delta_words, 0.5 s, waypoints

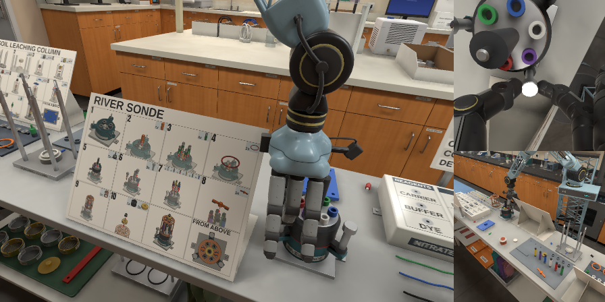R 135 351 386, 0 100 -1, -13 -1 -99, 17, tips 0 -21 175, 30 102 174, 0 20 177, -30 108 170. Base. Camera 480, 3 51 86, 100 -6 0

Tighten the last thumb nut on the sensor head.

R down 1 cw 1 open 2t500499500i500500500m500501500r500500500 B500500500
